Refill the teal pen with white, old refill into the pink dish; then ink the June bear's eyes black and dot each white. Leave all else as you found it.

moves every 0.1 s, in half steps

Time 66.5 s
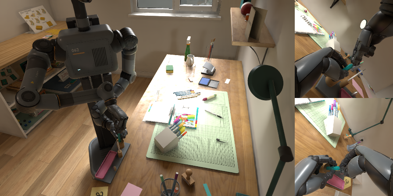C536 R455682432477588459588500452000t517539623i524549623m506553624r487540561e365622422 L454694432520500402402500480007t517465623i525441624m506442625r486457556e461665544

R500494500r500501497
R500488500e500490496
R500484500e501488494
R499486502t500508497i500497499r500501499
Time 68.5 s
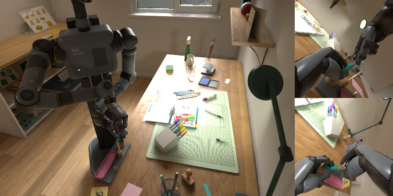C536 R455680432477588459588500452017t517530624i525563625m506564624r487540565e365620421 L454694432520500402402500480007t517465623i525441624m506442624r486457556e461665544

Rr500500502
Rt500499500
hold
R500504500
R500510500
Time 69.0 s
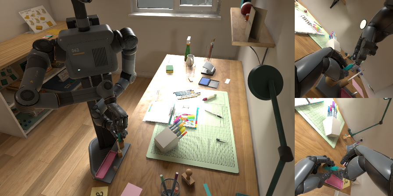C536 R455680432477588459588500452018t517530624i525564625m506564624r487540566e365620421 L454694432520500402402500480007t517465623i525441624m506442624r486457556e461665544

R500514500
R498512499
R498508499
hold
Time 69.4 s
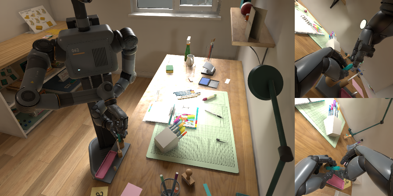C536 R455682431477588459588500452018t517529624i525564625m506564624r487540566e365621422 L454694432520500402402500480007t517465623i525441624m506442624r486457556e461665544

Li499510496m500517490
hold
Rt500503500i500497500m500497500
Rt500505500i500495500m500495500
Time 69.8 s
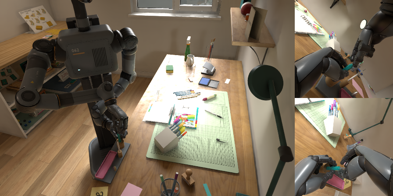C536 R455682432477588459588500452017t517530624i525563625m506563624r487540566e365621422 L454694432520500402402500480007t517466623i525442624m506442624r486457556e461665544

Rt500505500i500495500m500495500
Rt500505500i499494500m500495500
Rt500504500i499495500m500495500
Rt500504500i499494500m500495500
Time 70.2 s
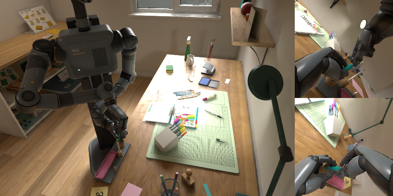C536 R455682432477588459588500452003t517537624i524556625m506556625r487540566e365621422 L454694432520500402402500480007t517466623i525442624m506442624r486457556e461665544

Rt500504500i500495500m500495500
Rt500505500m500496500
Rt500502499i500498499m500499499r500500499
Rr500500498
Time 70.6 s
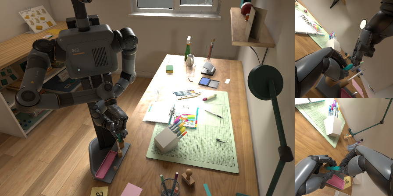C536 R455682432477588459588500452000t517538624i524552625m506554625r487540566e365621422 L454694432520500402402500480007t517466623i525442624m506442624r486457556e461665544

hold
Rt500503499i500499500m500497499r500500498
hold
hold
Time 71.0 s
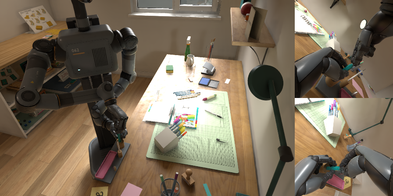C536 R455682432477588459588500452000t517538623i524552625m506554625r487540564e365621422 L454694432520500402402500480007t517466623i525442624m506442624r486457556e461665544

hold
hold
R500498500 Lt503476491
R500488500
R499478502
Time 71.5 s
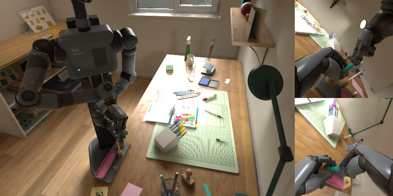C536 R455681432477588459588500452000t517538623i524551625m506554625r487540564e365621422 L454694432520500402402500480007t517466623i525442624m506442624r486457556e461665544

R499474502
R500470500
R500462500
R498452499e501476491
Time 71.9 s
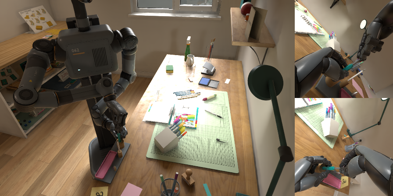C536 R455675432477588459588500452000t517538623i524551625m506554625r487540564e364619421 L454694432520500402402500480007t517466624i525442624m506442624r486457556e461665544

R500440500e502470489
R500430500e502470489
R500422500e502468489
R499424502
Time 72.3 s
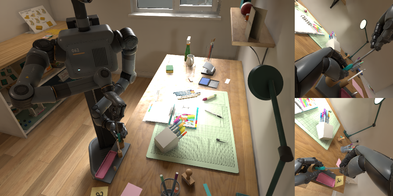C536 R455660432478588459588500452000t517538623i524551625m506554625r487540564e364612418 L454694432520500402402500480007t517466624i525442624m506442624r486457556e461665544

R499452502
hold
hold
hold
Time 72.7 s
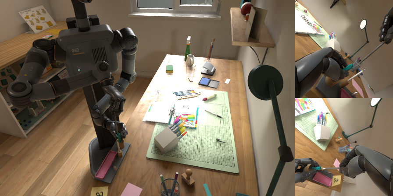C536 R455654432477588459588500452000t517538623i524551625m506554625r487540564e365610418 L454694432520500402402500480007t517466624i525442624m506442624r486457556e461665544

hold
R498500499
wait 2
R500500500
hold
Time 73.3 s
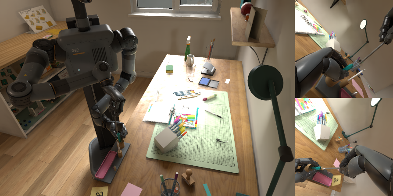C536 R455654432477588459588500452000t517538623i524551625m506554625r487540564e365610418 L454694432520500402402500480007t517466624i525442624m506442624r486457556e461665544

R497500498501498498500
R479502485512490491500
R460506469523480481500
R450512460528474477500
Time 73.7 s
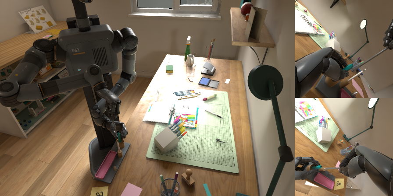C536 R451655429486593465591498459000t517538623i524551625m506554625r487540564e351610419 L454694432520500402402500480007t517466624i525442624m506443624r486457556e461665544

R450518455531472477500
R459526452532472475500
R466534449532472475500e410462544
R471540445532472475500
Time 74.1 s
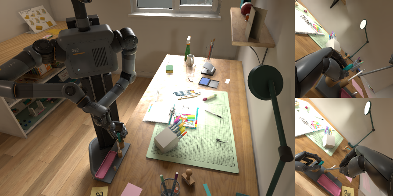C536 R442662418510599490597488479000t517538623i524551625m506553625r487540564e326604428 L454694432520500402402500480007t516466624i525442624m506442624r486457556e461665544

R472540446531472477500e476440509
R479532454524478480500e502436492
R485522463517488484500e513452487
R489518472513492489500e514476488
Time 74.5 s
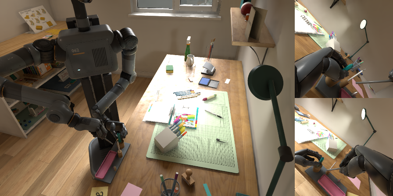C536 R438668410523597509597478490000t517538623i524551625m506553625r487540564e324592428 L454694432520500402402500480007t516466624i525442624m506442624r486457556e461665544

R490518475512492491500
R490520475512488491500
R491534469520482486500 Lt503475490i499509497
R493548461529474480500
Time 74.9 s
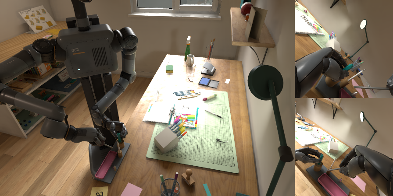C536 R437674404530592524595470497000t517538623i524551625m506553625r487540564e326601428 L454694432520500402402500480007t516466623i525442624m506442624r486457556e461665543

R494556456532472475500
R498558457532472475500e578612499
R499554464527476479500e593596498
R499546471522480483500e599572499
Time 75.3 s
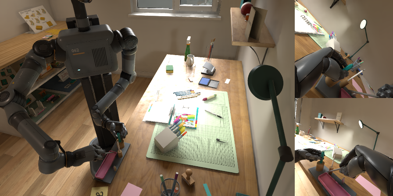C536 R437684397538579548589454506000t517538623i524551625m506553625r487540564e342625428 L454694432520500402402500480007t516466623i525442624m506442624r486457556e461665544

R496542476520482486500e609548498
R496546484515488491500e604526495
R499546490508494495500
R500538493
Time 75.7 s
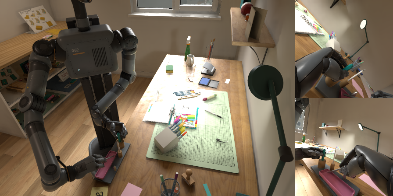C536 R437694394540569560583445508000t517538623i524551625m506553625r487540564e363632427 L454694432520500402402500480007t516466623i525442624m506442624r486457556e461665544

R498530496
R498518499
hold
hold
hold
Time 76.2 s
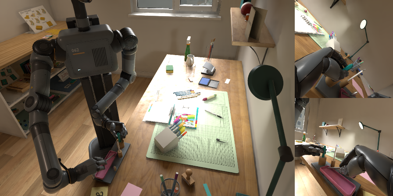C536 R437697394539570560584446509000t517539623i524551625m506553625r487540564e370632428 L454694432520500402402500480007t516466623i525442624m506442624r486457556e461665544

hold
hold
Rt500501500m500499500
Rt500499500i500501500m500501500
Rt500499500
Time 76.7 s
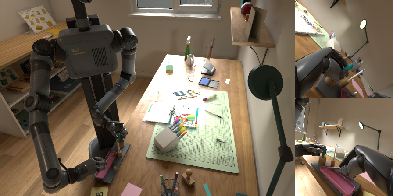C536 R437697393539570560584446509000t517538624i524552625m506554625r487540564e370632427 L454694432520500402402500480007t516466623i525442624m506442624r486457556e461665544

Rt500498500i500503500m500502500
Rt500497500i500503500m500503500
Rt500495500i501507500m500506500
Rt500490500i501513500m500511500r500500502
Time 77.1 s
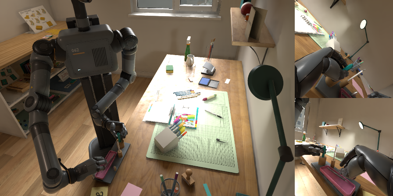C536 R437697393539570560584446509008t517534624i524557624m506559625r487540564e370632427 L454694432520500402402500480007t516466623i525442624m506442624r486457556e461665544

Rt500490500i501513500m500511500
Rt500494500r500500502
Rm500503500
Rt500499500r500500501
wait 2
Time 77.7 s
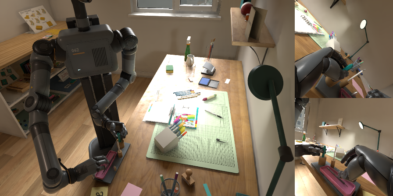C536 R437697393539570560584446509026t517526624i525568625m506568625r487540566e370632427 L454694432520500402402500480007t516466623i525442624m506442624r486457556e461665544

R499476497t500501500i500499500m500499500
R499454497499502502500
R497452501498512508500
R498458503496524514500e390486508
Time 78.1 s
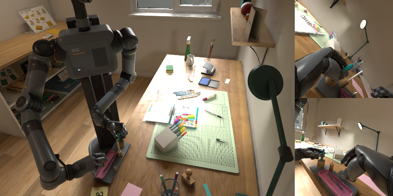C536 R437690393539572557585449506024t517526624i525567625m506567625r487540566e357632428 L454694432520500402402500480007t516466623i525442624m506442624r486457556e461665544

R498460503497530517500e393472510
R500458507495540523500e395456511
R505454510492548528500e398432510
R508458514492544525500
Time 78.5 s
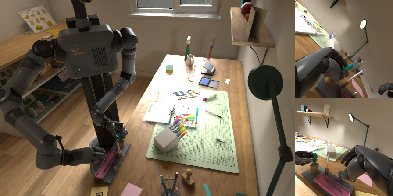C536 R437682394539581543592465483024t517527624i525567625m506567625r487540566e334621430 L454694432520500402402500480007t516466623i525442624m506442624r486457556e461665544

R512470514494534517500
R515478514496526514500
R516480512496524514500 Lt504475490
R514480511495524516500
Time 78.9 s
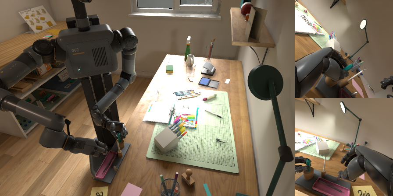C536 R439677396537587532590474465024t517527624i525567625m506567625r487540566e328606428 L454694432520500402402500480007t516466623i525442624m506442624r486457556e461665544

R511484516497520512500e510426483
R509486515498516508500e491488504
R509490512498514508500e481538516
R508492510498516508500e485550517
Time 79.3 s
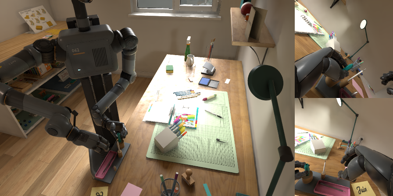C536 R442674399532592524586482453024t517527624i525567625m506567625r487540566e327601427 L454694432520500402402500480007t517466623i525442624m506442624r486457556e461665544

R510492506498516508500e489542514
R511494509498516508500e494542513
R509492508496516507500e497540512
R509492508496514507500e501538510
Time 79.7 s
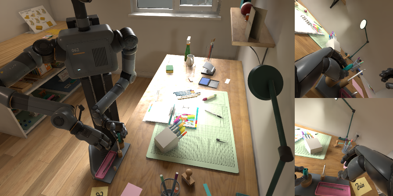C536 R444672401529594519581486443024t517527624i525567625m506567625r487540566e326609430 L454694432520500402402500480007t517466623i525442624m506442624r486457556e461665544

R511492509496516510500e509536505
R524492522495530520500e530546497
R539490533493550531500
R543492538490560536500
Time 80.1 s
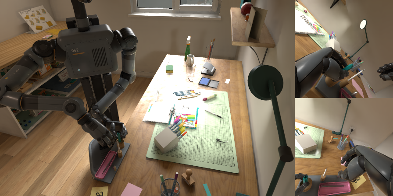C536 R448671405518598510567495426024t517527624i525567625m506567625r487540566e333619429 L454694432520500402402500480007t517466623i525442624m506442624r486457556e461665544

R541496537490558536500
R534506532492542525500
R523516528493522515500
R511522523498508508500
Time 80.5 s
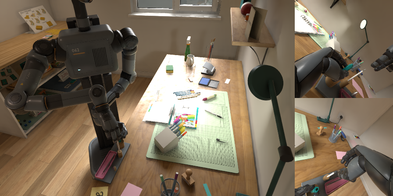C536 R455671411502600501542500409024t517527624i525567625m506567625r487540566e353626425 L454694432520500402402500480007t517466623i525442624m506442624r486457556e461665544

R506522520501502503500
R503516514
hold
hold
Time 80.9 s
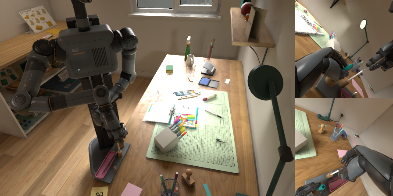C536 R456675414500600500540500408024t517527624i525567625m506567625r487540566e355628426 L454694432520500402402500480007t517466623i525442624m506442624r486457556e461665544

hold
hold
R500500500
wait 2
R500514500t500505500i500496500m500495500e500498500
R500528500e499502502
R498532499t500502500i500498500m500498500
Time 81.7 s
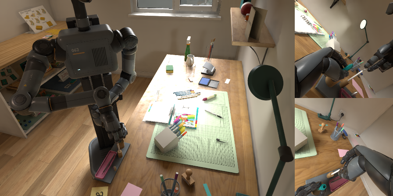C536 R456677414500600500540500408020t517529624i525565625m506565625r487540566e355628426 L454694432520500402402500480007t517466623i525442624m506442624r486457556e461665544

R498528499t500502499i500499499m500498499r500500499
R500524500t500501500i500498500m500499500r500500501
R500518500t500502500i500499500m500498500r500500499
R498510499t500501500m500499500
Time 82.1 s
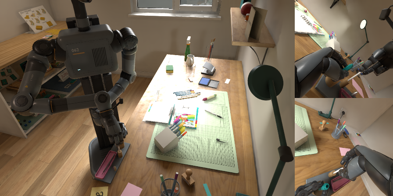C536 R456683414500600500540500408014t517532623i525563624m506562625r487540566e355630427 L454694432520500402402500480007t517466623i525442624m506442624r486457556e461665544

Rt500502500r500500498
Rt500499500i500499500r500500501
Rt500499500m500501500
Rt500502500m500497500
Rt500504500i500496500m500495500
hold
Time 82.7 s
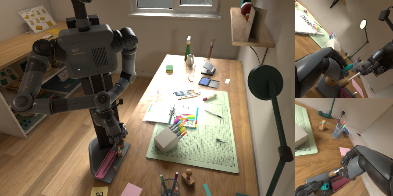C536 R456683414500600500540500408010t517534623i525561624m506559625r487540567e355631427 L454694432520500402402500480007t517466623i525442624m506442624r486457556e461665544

Rt500504500i500496500m500495500
Rt500504500i500496500m500495500
Ri500496500m500495500
Rt500504500i500496500
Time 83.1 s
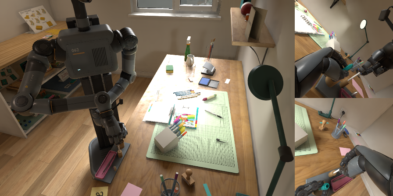C536 R456683414500600500540500408001t517538623i524557624m506554625r487540567e355631427 L454694432520500402402500480007t517466623i525442624m506442624r486457556e461665544

Rt500504500i500495500
Rt500501500i500500499
Rt500501499i500500499r500500499
Rt500503499i500499499m500496499r500500498
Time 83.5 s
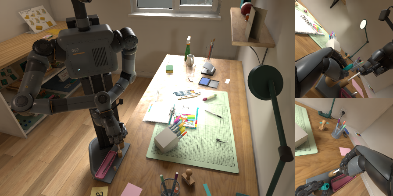C536 R456683414500600500540500408000t517539624i524554624m506552625r487540566e355631427 L454694432520500402402500480007t517466623i525442624m506442624r486457556e461665544

Ri500498500r500500497
Rm500497499
R500498500
R500492500
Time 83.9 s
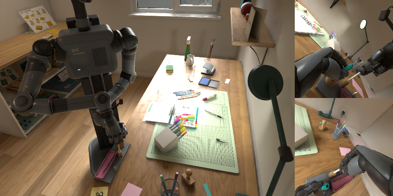C536 R456683414500600500540500408000t517540624i524554624m506550625r487540564e355631427 L454694432520500402402500480007t517466623i525442624m506442624r486457556e461665544

R500482500
R500472500
R500464500
R499452502
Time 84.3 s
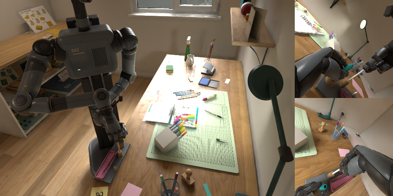C536 R456678414500600500540500408000t517540624i524554624m506550624r487540563e355629427 L454694432520500402402500480007t517466623i525442624m506442624r486457556e461665544

R500440504e502476485
R500434507e505472484
R499428509
R497432520
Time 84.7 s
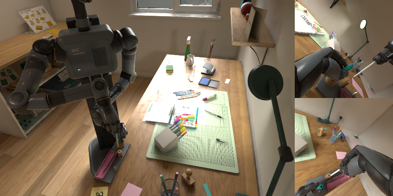C536 R456664415500600500540500408000t517540624i524554624m506550624r487540563e355624424 L454694432520500402402500480007t517466623i525442624m506442624r486457556e461665544

R497440528
R497456540
R495472546
R496484545
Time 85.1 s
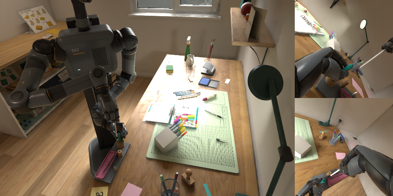C536 R455654422500600500540500408000t517540624i524554624m506550624r487540563e358623423 L454694432520500402402500480007t517466623i525442624m506442624r486457556e461665544

R498494538e513500498
R498502529
R499506521
R497504512
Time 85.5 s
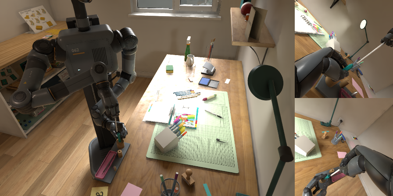C536 R455653430500600500540500408000t517540624i524554624m506550624r487540563e360624423 L454694432520500402402500480007t517466623i525442624m506442624r486457556e461665544

hold
R500500500
hold
hold
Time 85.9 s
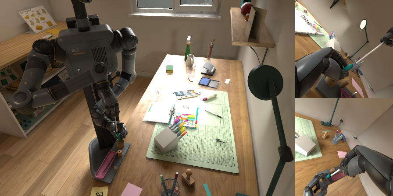C536 R454654431500600500540500408000t517540624i524554624m506550624r487540563e360624423 L454694432520500402402500480007t517466623i525442624m506442624r486457556e461665544

hold
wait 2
R502504501
R503508499
R503508499
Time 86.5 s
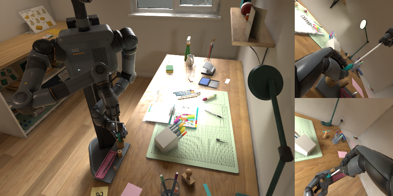C536 R455655431500600500540500408000t517540624i524554624m506550624r487540563e360624423 L454694432520500402402500480007t517466623i525442624m506442624r486457556e461665544

R503508499
R503508499
R503508499
R503508499
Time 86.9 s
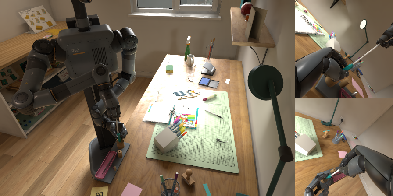C536 R456656431500600500540500408000t517540624i524554624m506550624r487540563e361625423 L454694432520500402402500480007t517466623i525442624m506442624r486457556e461665544

R500508500
R500506500
R500506500
hold
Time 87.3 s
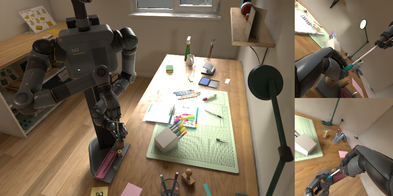C536 R456658431500600500540500408000t517540624i524554624m506550624r487540563e361625424 L454694432520500402402500480007t517466623i525442624m506442624r486457556e461665544

hold
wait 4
R497506501
R496514500
R496520500
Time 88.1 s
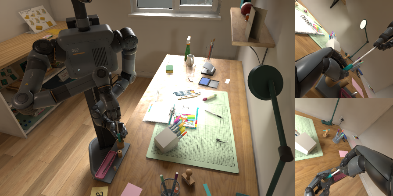C536 R455660430500600500540500408000t517540624i524554624m506550624r487540563e360626424 L454694432520500402402500480007t517466623i525442624m506442624r486457556e461665544

R496522500
R497528501
R497534501
R497544501e492508505
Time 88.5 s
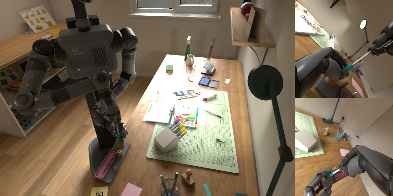C536 R455667431500600500540500408000t517540624i524554624m506550624r487540563e358628425 L454694432520500402402500480007t517466623i525442624m506442624r486457556e461665544

R499548502e492508505
R499548502
R499546502
R500536500
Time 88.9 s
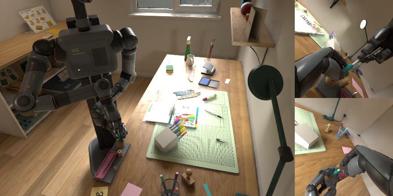C536 R454677431500600500540500408000t517540623i524554624m506550624r487540563e357630427 L454694432520500402402500480007t517466623i525442624m506442624r486457556e461665544

R500528500
R500520500
R498514499
R498510499
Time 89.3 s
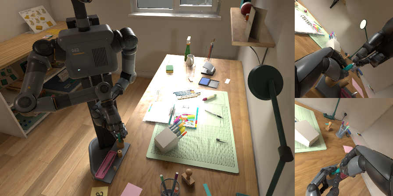C536 R454681431500600500540500408000t517540624i524553624m506549624r487540563e357632428 L454694432520500402402500480007t517466623i525442624m506442624r486457556e461665544

R500508500
R500508500
R500508500
hold
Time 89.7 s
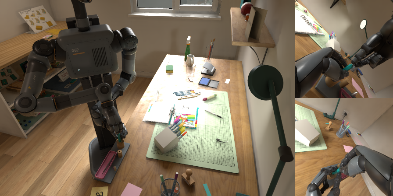C536 R455682431500600500540500408000t517540624i524553624m506549624r487540563e356633428 L454694432520500402402500480007t517466623i525442624m506442624r486457556e461665544

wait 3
R498500499
R498498499
R500496500
hold
